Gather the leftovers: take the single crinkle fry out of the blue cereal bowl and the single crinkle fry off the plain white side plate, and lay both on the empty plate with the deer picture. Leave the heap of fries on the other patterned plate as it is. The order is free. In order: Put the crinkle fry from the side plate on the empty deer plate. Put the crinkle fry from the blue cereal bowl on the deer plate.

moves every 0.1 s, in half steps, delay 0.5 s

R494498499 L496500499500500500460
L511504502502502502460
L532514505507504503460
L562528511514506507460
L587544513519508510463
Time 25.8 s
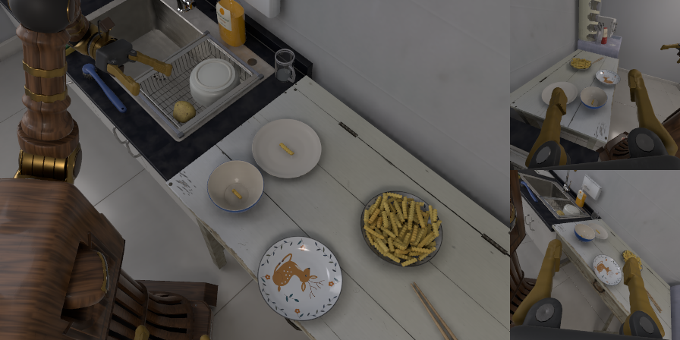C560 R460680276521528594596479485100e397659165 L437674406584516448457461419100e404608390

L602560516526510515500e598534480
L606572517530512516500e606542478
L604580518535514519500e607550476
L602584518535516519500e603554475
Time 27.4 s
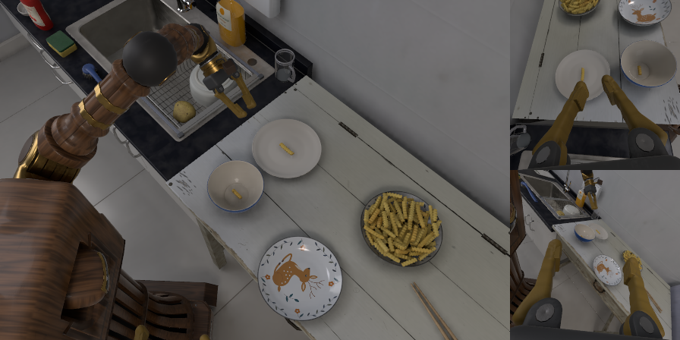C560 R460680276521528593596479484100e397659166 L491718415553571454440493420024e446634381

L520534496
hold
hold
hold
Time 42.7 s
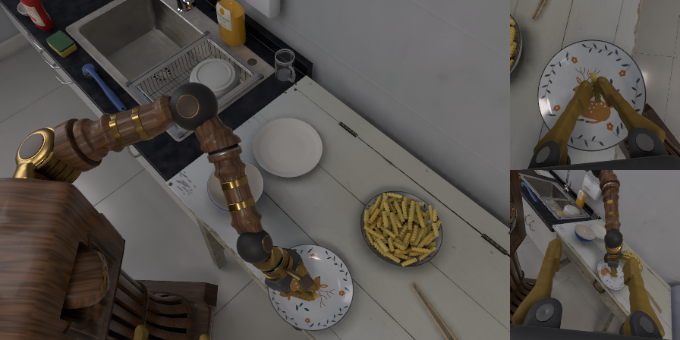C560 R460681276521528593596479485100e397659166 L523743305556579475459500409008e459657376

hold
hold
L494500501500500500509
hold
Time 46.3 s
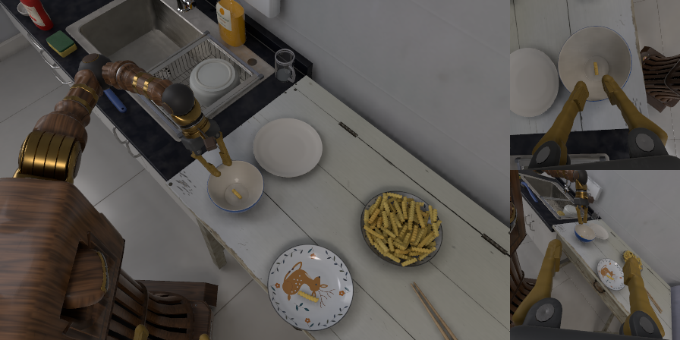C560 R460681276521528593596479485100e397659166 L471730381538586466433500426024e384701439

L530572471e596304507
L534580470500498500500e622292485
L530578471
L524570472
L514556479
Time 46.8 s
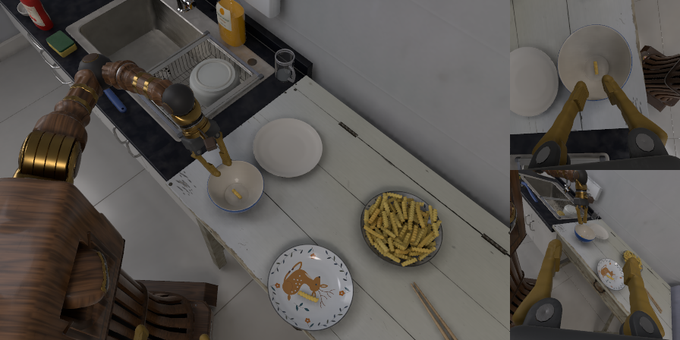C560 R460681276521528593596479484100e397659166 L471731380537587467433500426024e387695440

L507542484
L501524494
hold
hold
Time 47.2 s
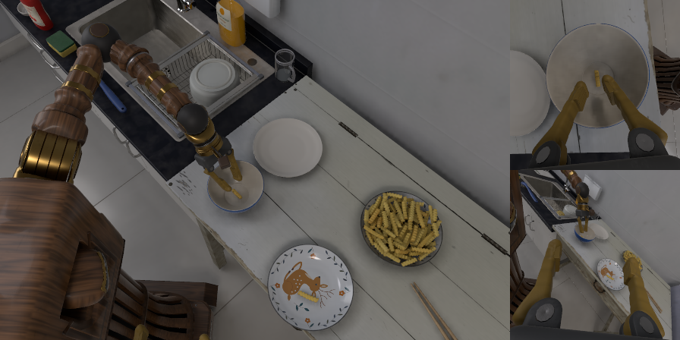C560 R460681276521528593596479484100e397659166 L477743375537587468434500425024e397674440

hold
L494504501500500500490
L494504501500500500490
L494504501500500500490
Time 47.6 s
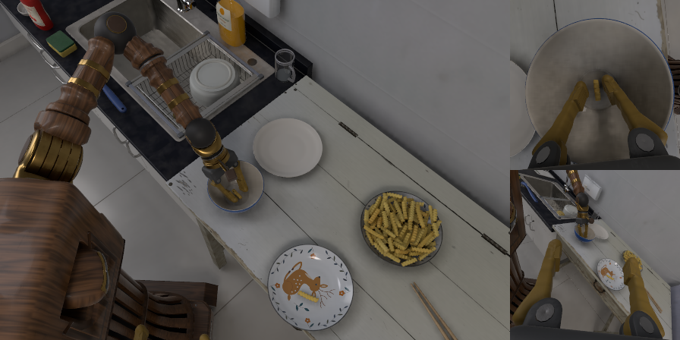C560 R460681276521528593596479484100e397659166 L480751372537587467434500425024e408666436

L495502505500500500492
hold
L495500505500500500497
hold
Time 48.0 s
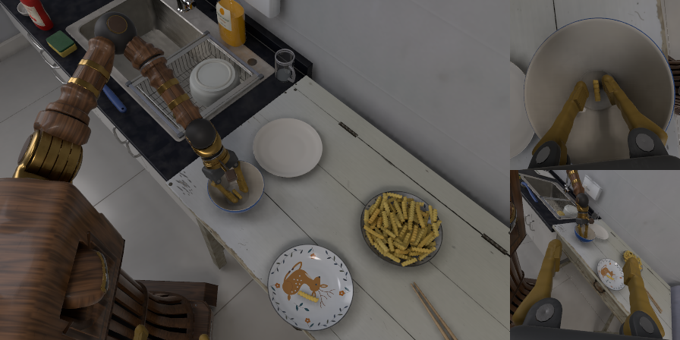C560 R460680276521528593596479485100e397659166 L480751372537587467433500425016e408666436

hold
hold
hold
L496474501
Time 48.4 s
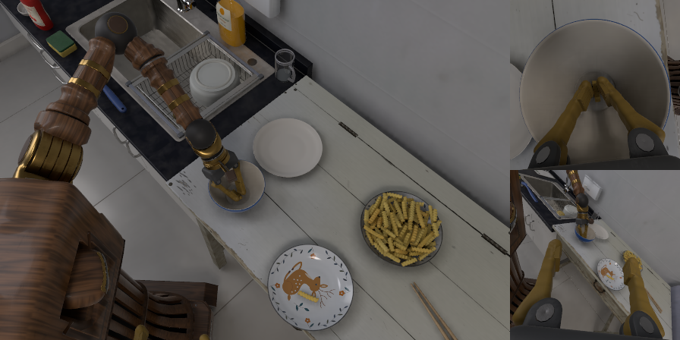C560 R460681276521528593596479485100e397659166 L480751372537587466433500426007e408666436

L501444496
L515414476
L533400454500498498500
L554408429500496498500
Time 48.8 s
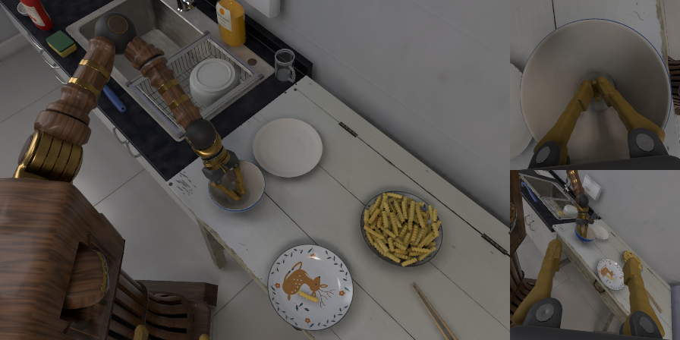C560 R460681276521528593596479485100e397659166 L480751372537587466433500426007e408666436

L568426411497496497500
L577448397495494495500
L582464391494494493500
L585480387492492494500
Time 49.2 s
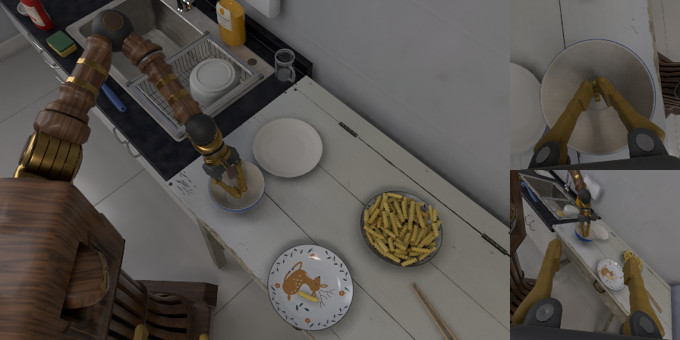C560 R460680276521528593596479485100e397659166 L483740369538586467434500425007e409661435

L585490385492492492500
L585502385492492492500
L585510385494492491500
L583518387494494491500
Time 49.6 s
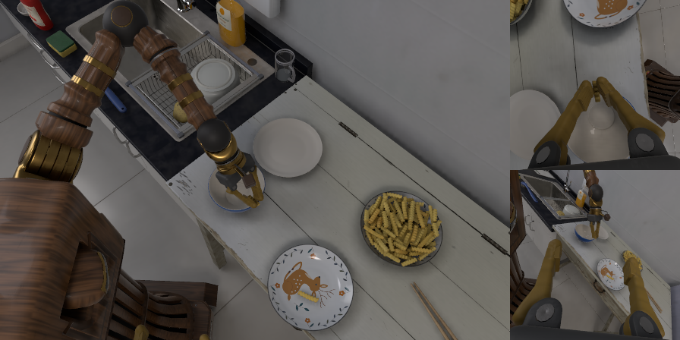C560 R460681276521528593596479484100e397659166 L496730354540585467436500423007e424647422

L582526391494494493500
L573532404494494493500
L562536421
L543538443
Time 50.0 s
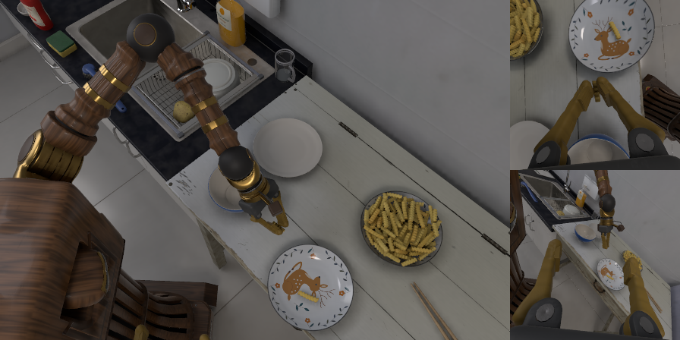C560 R460681276521528593596479484100e397659166 L511730335545583466439500420007e440644404

L525536466
L511526483
hold
hold
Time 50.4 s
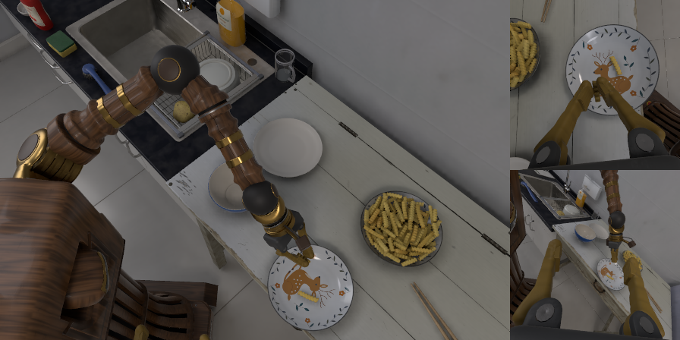C560 R460681276521528593596479484100e397659166 L524735318548581465442499419007e452649387

hold
hold
hold
hold
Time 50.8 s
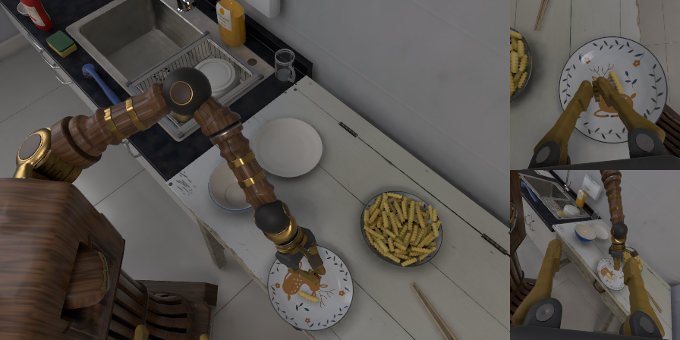C560 R460681276521528593596479484100e397659166 L528739314548580465442499418007e456653381

L492498502
hold
hold
hold
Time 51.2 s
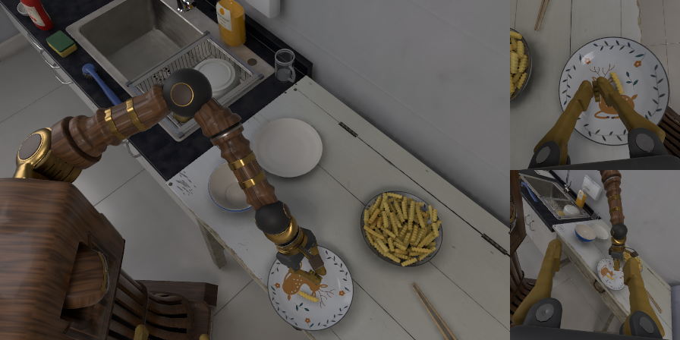C560 R460681276521528593596479485100e397659166 L528739314549580465442499418007e456653381

L486520503500500498500
L483540506499498496500
L483554506
L488554501
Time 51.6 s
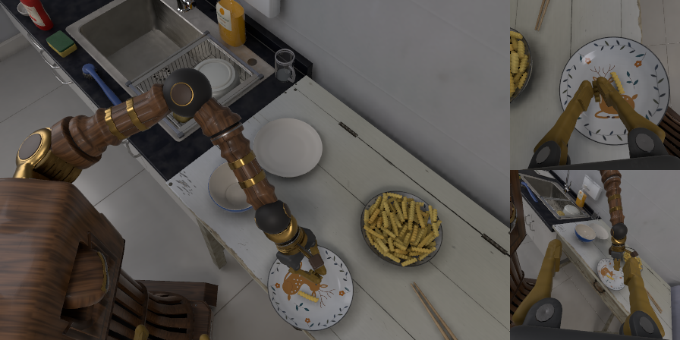C560 R460681276521528593596479485100e397659166 L529739314549580465442499418007e456653381

L493546497
L495536497
L493522497
hold
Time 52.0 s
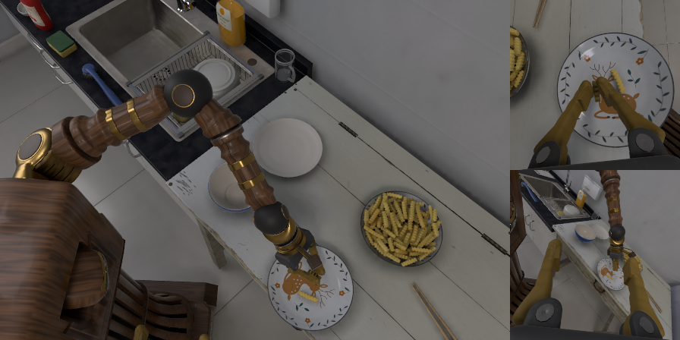C560 R460681276521528593596479485100e397659166 L528744315550579465442500418007e457655381

hold
hold
hold
hold
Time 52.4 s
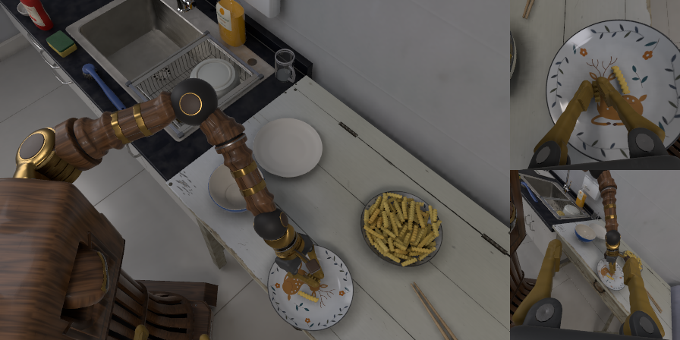C560 R460681276521528593596479484100e397659166 L529750314550579465443500418007e458660381

L488504501502500500512
hold
hold
L488502501
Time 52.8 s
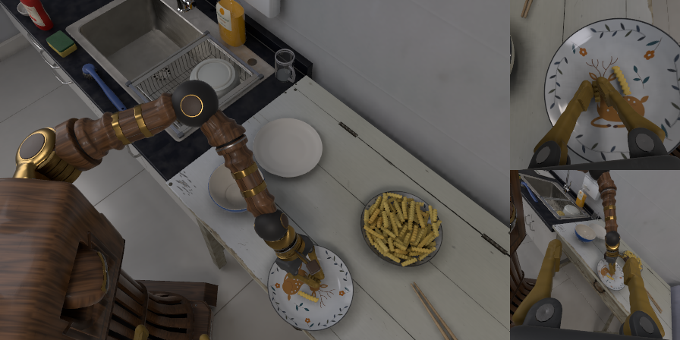C560 R460681276521528593596479485100e397659166 L529750314550579465443500418007e458661381

L488488501
L486464503
L481430506
L471398515
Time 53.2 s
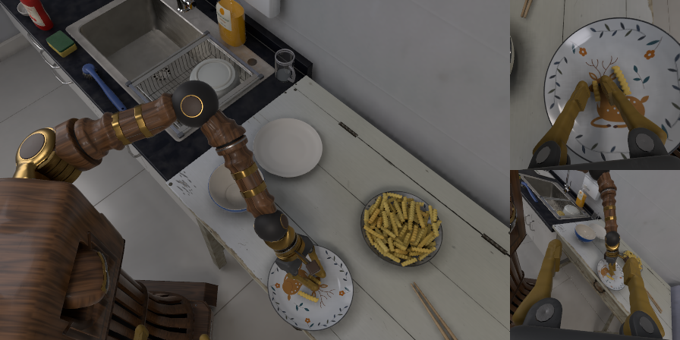C560 R460681276521528593596479485100e397659166 L529751314551579465443500418019e458661380

L456378524
L444374533500500500500
L439386538
L440408536
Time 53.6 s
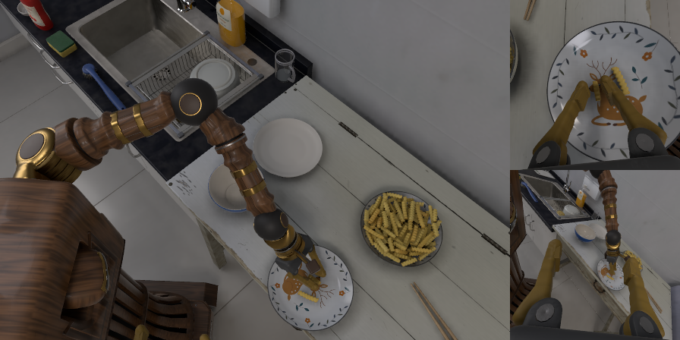C560 R460681276521528593596479485100e397659166 L529747314550579465443500418019e458659381

L453436529500500500500
L469466517
hold
hold
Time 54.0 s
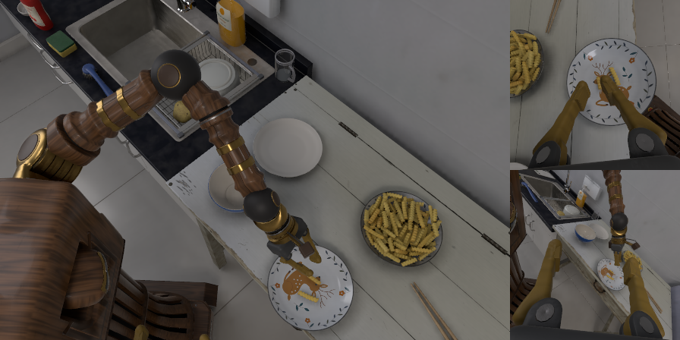C560 R460681276521528594596479485100e397659166 L523728318551579465443501418019e451646386

L494500499
hold
hold
hold
